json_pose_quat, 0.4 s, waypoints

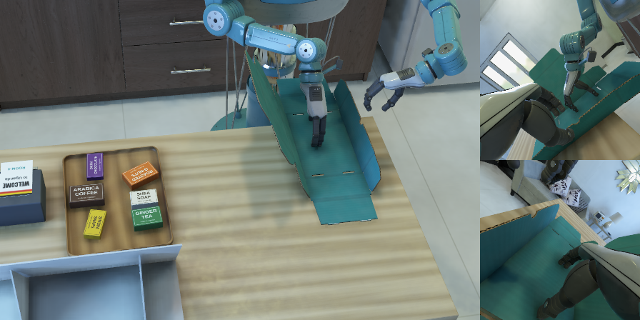R 478 -1 816, 1 0 -100, 100 -9 1, 87, tips 15 -5 125, 21 96 126, 4 98 125. L 518 147 927, 2 -33 -94, -4 94 -33, 37, tips 15 -21 124, 21 -73 125, 4 -75 125. Base. Camera 1845 -529 2222, -67 16 -73, 18 98 5
{"right": {"position": [0.478, -0.001, 0.816], "rotation": [0.003, 0.737, 0.675, 0.006], "gripper": 0.087, "thumb": [0.015, -0.005, 0.125], "index": [0.021, 0.096, 0.126], "middle": [0.004, 0.098, 0.125]}, "left": {"position": [0.518, 0.147, 0.927], "rotation": [0.008, -0.020, 0.986, -0.167], "gripper": 0.037, "thumb": [0.015, -0.021, 0.124], "index": [0.021, -0.073, 0.125], "middle": [0.004, -0.075, 0.125]}, "base": [0.000, 0.000, 0.000]}

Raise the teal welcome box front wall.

{"right": {"position": [0.475, -0.003, 0.805], "rotation": [-0.001, 0.737, 0.676, 0.001], "gripper": 0.072, "thumb": [0.015, 0.001, 0.126], "index": [0.021, 0.094, 0.126], "middle": [0.005, 0.097, 0.126]}, "left": {"position": [0.545, 0.116, 0.870], "rotation": [0.001, 0.005, 0.990, -0.144], "gripper": 0.039, "thumb": [0.015, -0.019, 0.124], "index": [0.021, -0.074, 0.125], "middle": [0.004, -0.074, 0.125]}}
